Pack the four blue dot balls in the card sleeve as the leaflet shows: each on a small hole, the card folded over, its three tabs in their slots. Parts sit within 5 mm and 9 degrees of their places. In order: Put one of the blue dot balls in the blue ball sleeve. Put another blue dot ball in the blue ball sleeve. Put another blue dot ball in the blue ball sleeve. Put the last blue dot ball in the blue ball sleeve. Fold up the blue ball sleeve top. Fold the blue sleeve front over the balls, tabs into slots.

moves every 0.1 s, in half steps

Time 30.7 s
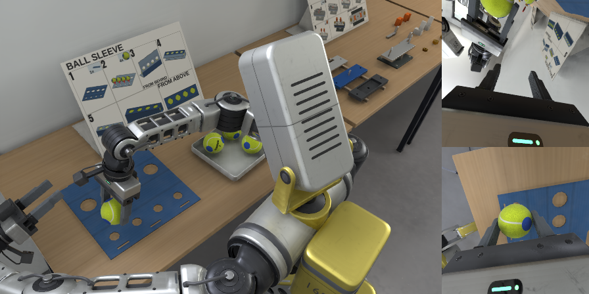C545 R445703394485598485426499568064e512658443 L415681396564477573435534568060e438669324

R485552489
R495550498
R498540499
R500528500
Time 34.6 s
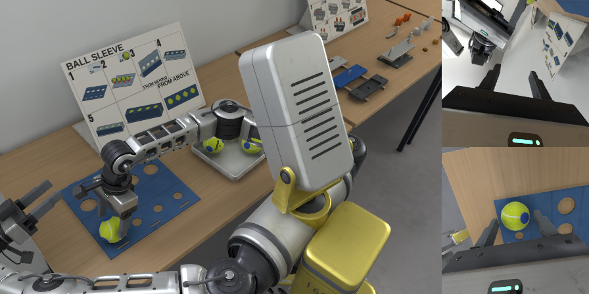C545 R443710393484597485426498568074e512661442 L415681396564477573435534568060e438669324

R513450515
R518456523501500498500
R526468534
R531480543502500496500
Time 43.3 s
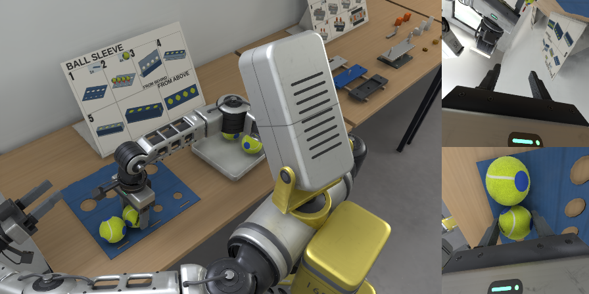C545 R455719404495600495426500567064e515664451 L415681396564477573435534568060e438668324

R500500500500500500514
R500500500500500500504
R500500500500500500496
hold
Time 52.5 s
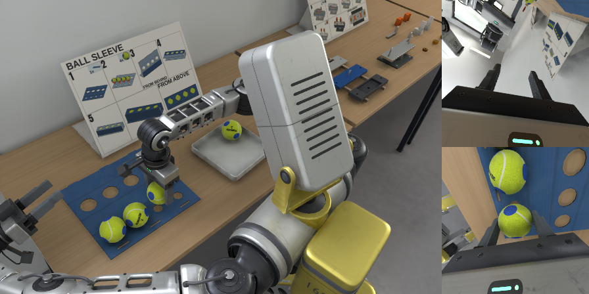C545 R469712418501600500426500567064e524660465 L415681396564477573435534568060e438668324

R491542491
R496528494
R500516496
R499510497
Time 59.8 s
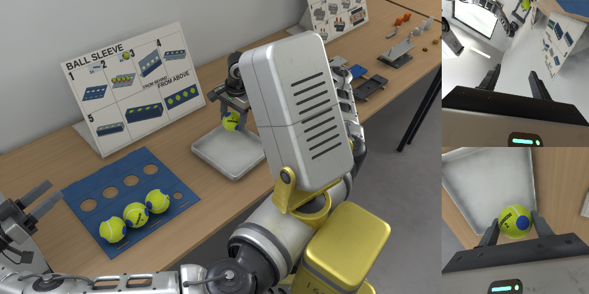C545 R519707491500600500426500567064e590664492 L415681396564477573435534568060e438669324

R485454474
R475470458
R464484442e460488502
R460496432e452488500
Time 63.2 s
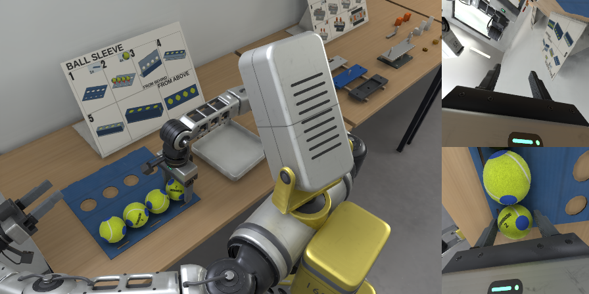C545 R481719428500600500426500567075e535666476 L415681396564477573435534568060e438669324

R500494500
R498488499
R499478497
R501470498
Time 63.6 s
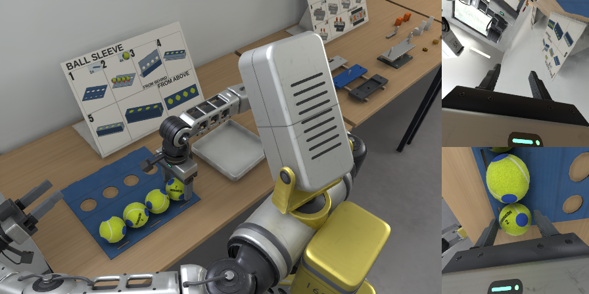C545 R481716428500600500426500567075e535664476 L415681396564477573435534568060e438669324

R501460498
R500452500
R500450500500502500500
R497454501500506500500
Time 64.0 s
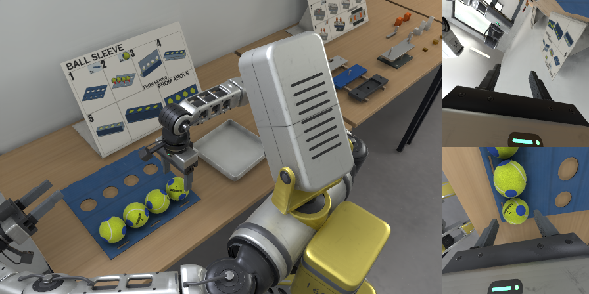C545 R481705428500600500427500568075e535659475 L415681396564477573435534568060e438669324

R489466504500512500500
R480478504500520500497
R475488506500528500500
R470496508500532500500
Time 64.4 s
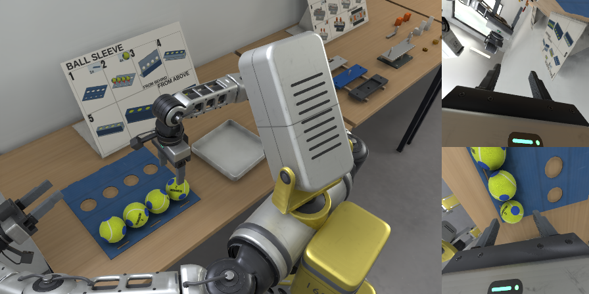C545 R476701429500600500440500580072e533656474 L415681396564477573435534568060e438669324

R470498508500532500500
R471498507500532500500
R471498507499532502500
R470500508499534502500
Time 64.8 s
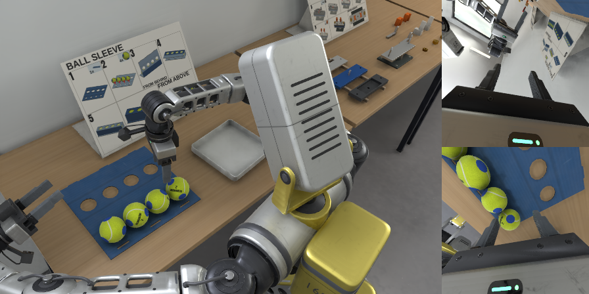C545 R470701431500600500461500592072e530656471 L415681396564477573435534568060e438669324

R470502508500534500497
R471504507502532501500
R472506505502532501500
R472510505500532500497
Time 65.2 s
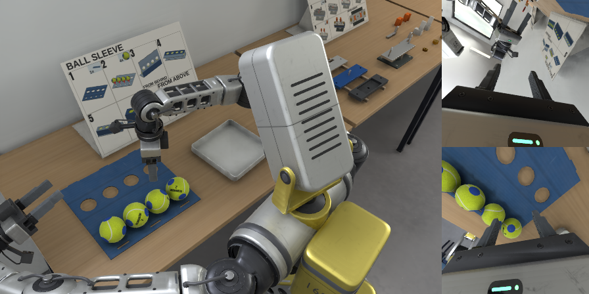C545 R463702433500600500486500599066e527656467 L415681396564477573435534568060e438669324

R471512502500532500500
R471514502500532500500
R471514500500532500500
R471516500500534500495
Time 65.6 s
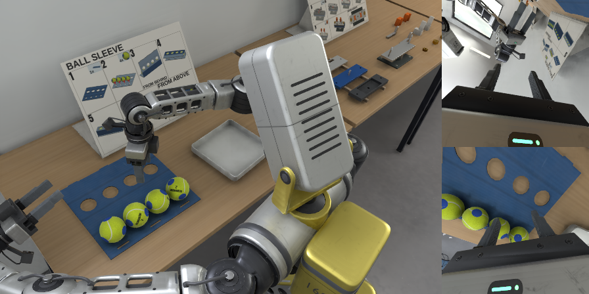C545 R457705433501600500511500599061e523657463 L415681396564477573435534568060e438669324

R471514502502534501500
R472514503502532501500
R473514501499532502500
R471514500499532502496
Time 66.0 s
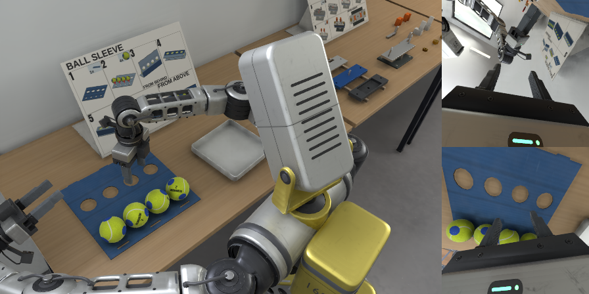C545 R451708433500600500535500594057e519658458 L415681396564477573435534568060e438669324

R471514502500532500500
R471514502500534500500
R472514503500534500500
R472516503502532501496
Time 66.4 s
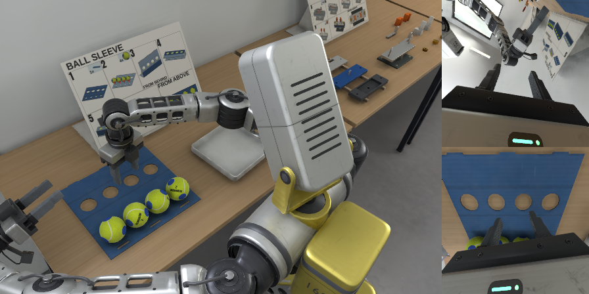C545 R445711434501600500558500582053e515660450 L415681396564477573435534568060e438669324

R473516501502530501500
R478518501500528500500
R483526503500520500500
R488534503500510500500
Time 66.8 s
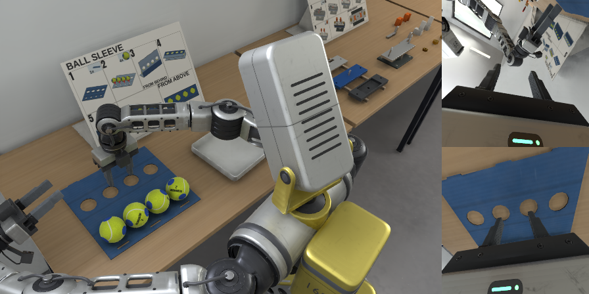C545 R440716434501600500572500570053e512662443 L415681396564477573435534568060e438669324

R496534500501504503500
R500530500
R500520500500500500500
R500512500
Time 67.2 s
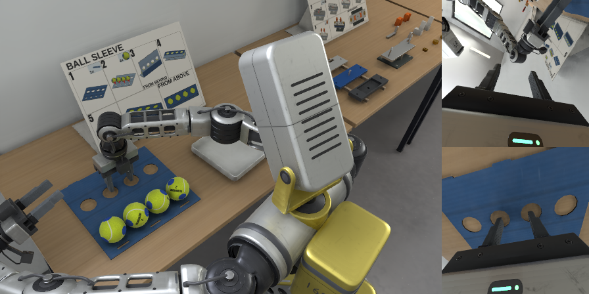C545 R440722434500600500572500569053e511666442 L415681396564477573435534568060e438669324

hold
R500502500
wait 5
R500502500
R498504499500500500497
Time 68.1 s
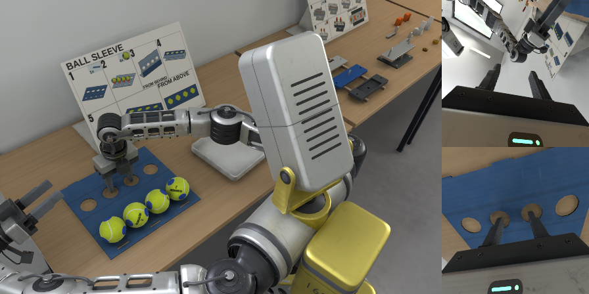C545 R440722434500600500572500569053e511666442 L415681396564477573435534568060e438669324

R498504499
R500504500
R499506502
R499506502
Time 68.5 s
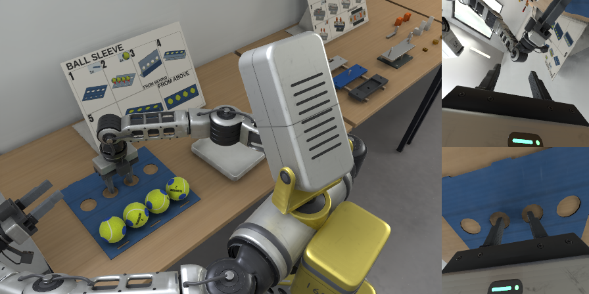C545 R440723434500600500572500569050e511667441 L415681396564477573435534568060e438669324

R500506500
R500506500500500500497
hold
R500506500
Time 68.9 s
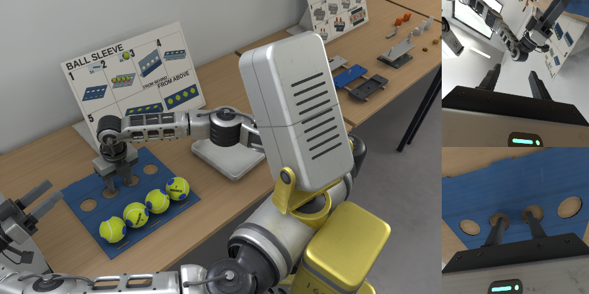C545 R440724434500600500572500569047e511667441 L415681396564477573435534568060e438669324

R500500500
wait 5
R500500500500500500494
hold
R500500500500500500495
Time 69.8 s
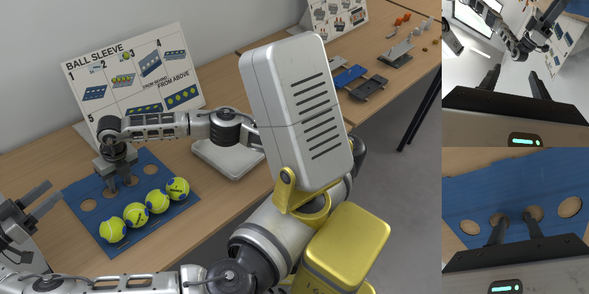C545 R440724434500600500572500569036e511667441 L415681396564477573435534568060e438669324

hold
R500500500500500500494
hold
R500500500500500500494
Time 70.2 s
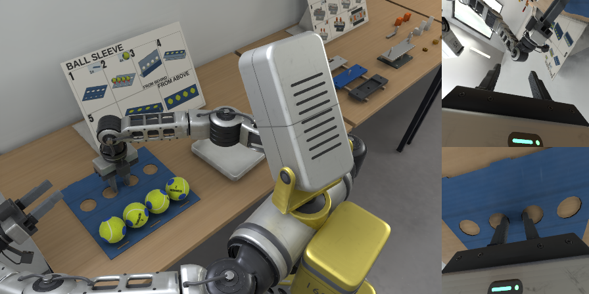C545 R440724434500600500572500569030e511667441 L415681396564477573435534568060e438669324

hold
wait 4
R500498500501500503500
R500498500503500503500
R500494500505500504500
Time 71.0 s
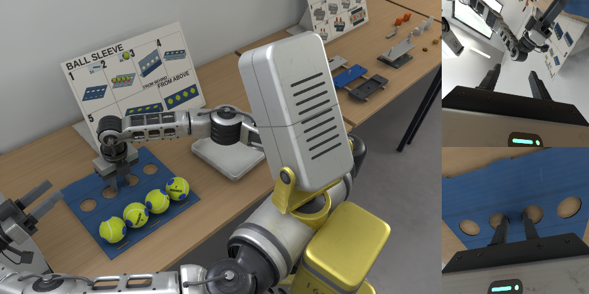C545 R440724434499600501572500569030e512667443 L415681396564477573435534568060e438669324

R500492500506500507500
R500490500507500508500
R500488500509500509500
R500488500509500509500
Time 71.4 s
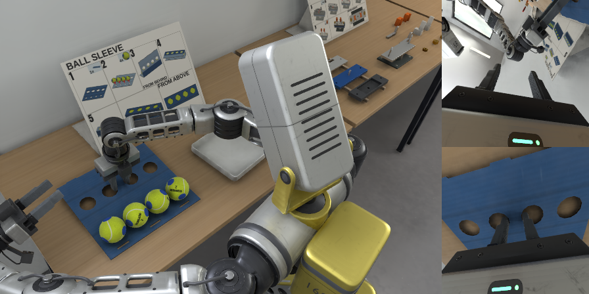C545 R440722434493600507572500569030e513665447 L415681396564477573435534568060e438669324

R500490500509500509500
R501488498509500509500
R503488499509500509500
R503488497509500509500
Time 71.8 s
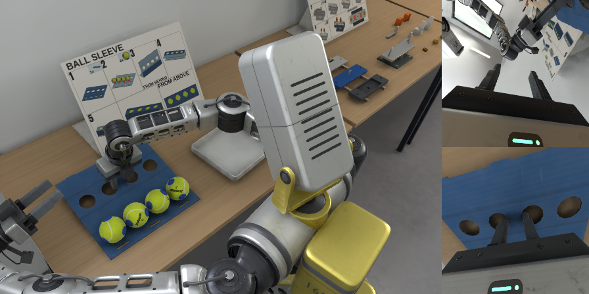C545 R440720434487598513572500569030e515662451 L415681396564477573435534568060e438669324

R502488496508500510500
R502488496510500511500
R502488496508500510500
R502488496509500509500
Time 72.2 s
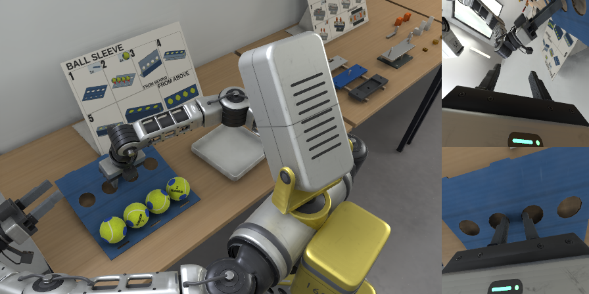C545 R440717433479595522572500569030e516660453 L415681396564477573435534568060e438669324

R502490496509500509500
R503490497509500509500
R503492497507500508500
R503492499507500508500
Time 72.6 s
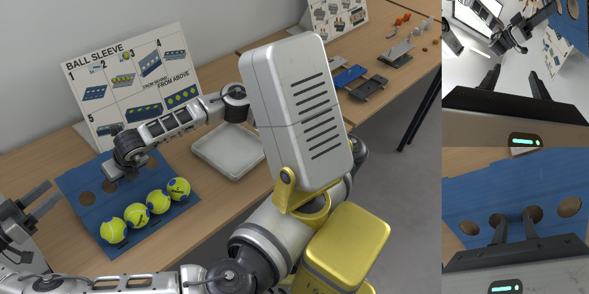C545 R441715433473592528572500569030e517657454 L415681396564477573435534568060e438669324

R503494499506500505500
hold
hold
R500500500500500500500
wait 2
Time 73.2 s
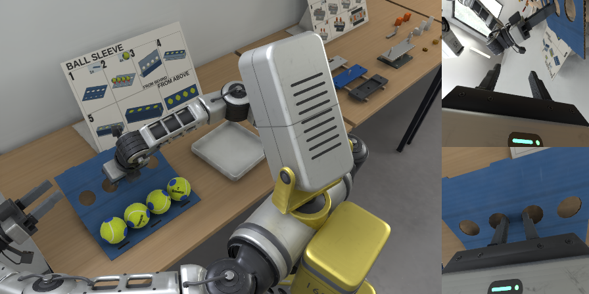C545 R441714433471591530572500569030e517657454 L415681396564477573435534568060e438669324

R501500498503500503500
R501498498505500504500
R503496499506500507500
R503494499509500509500
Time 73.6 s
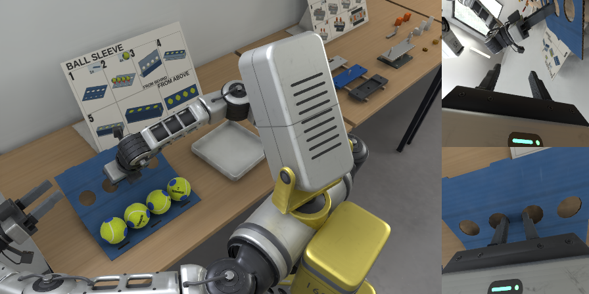C545 R441714432469589533572500569030e518656455 L415681396564477573435534568060e438669324

R502492496510500511500
R502492496512500512500
R502492496512500512500
R504494495510500511500
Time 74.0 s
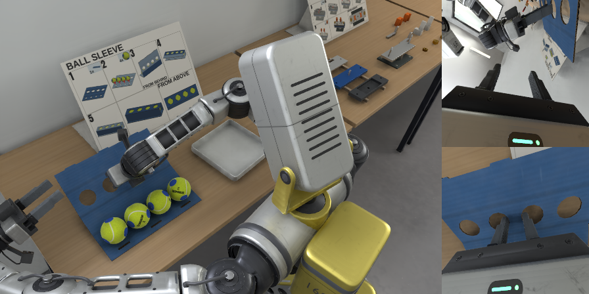C545 R442712432461583540572500569030e518654455 L415681396564477573435534568060e438669324

R504494495510500511500
R504494495510500511500
R502492495512500512500
R504492495512500512500
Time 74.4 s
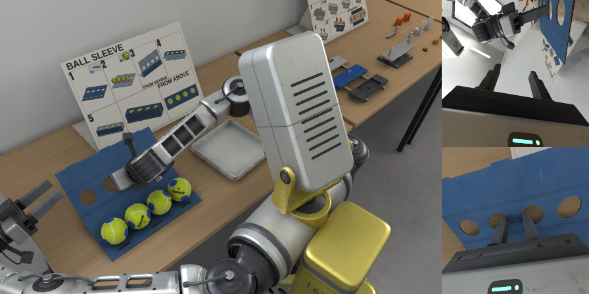C545 R443711431455576547572500569030e518652454 L415681396564477573435534568060e438669324

R504494495511500509500
R504496495511500509500
R504496495512500512500
R504494495510500511500
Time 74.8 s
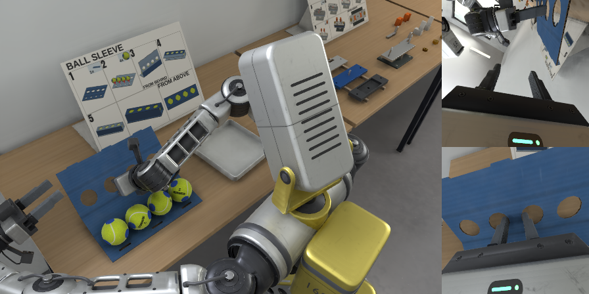C545 R444710430449568553572500569030e517651452 L415681396564477573435534568060e438669324

R504494495507500508500
R503498497506500505500
hold
R500500500
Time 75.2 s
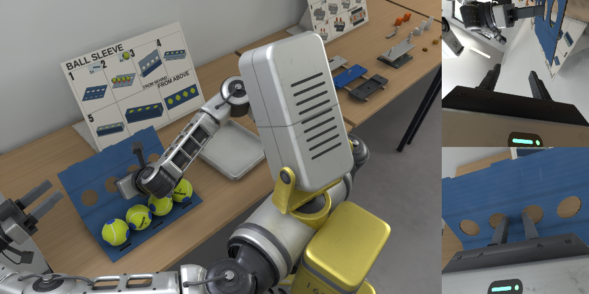C545 R444709429446563556572500569030e517651451 L415681396564477573435534568060e438669324

hold
R500500500500500500504
hold
R501500498502500501500 L499502502
R501498498503500503500 L500506504498500499495
R503496497505500504500 L499510506496502498500
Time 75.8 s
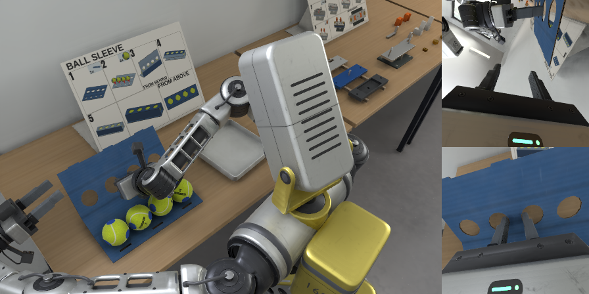C545 R444709429446562556572500569030e517651451 L415682397564478573435535568060e438669324

R503494497506502505500 L500514509494502499490
R504494495506502505500 L501518512492502499500
R504492495506500507500 L501524513490502498486
R504492495506500507500 L498526514488502497500
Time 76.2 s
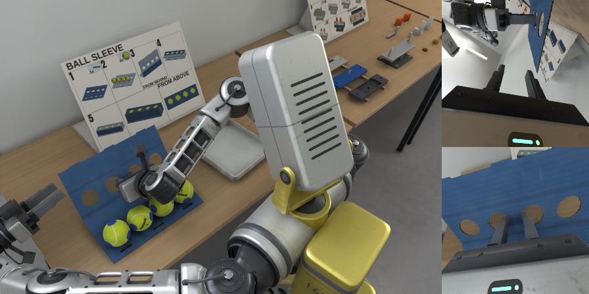C545 R445707428443557559572500569030e516650450 L415686400566482573437540566044e438670327

R504494495506500507500 L497526516488502497496
R504494495506500507500 L498524514490502498500
R504494495506500505500 L501522513490502498497
R504494495506500505500 L501518512492502499500
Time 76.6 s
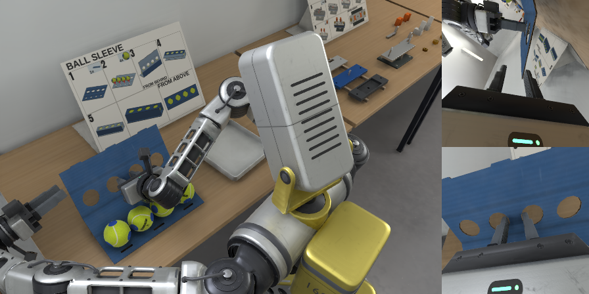C545 R446706427441552562572500569030e516649449 L414691403566486574439547564037e438673332

R504494495506500505500 L500516509494502499500
R504496495505500504500 L499510506
R503498497503500503500 L498504504498500499500
R501498498
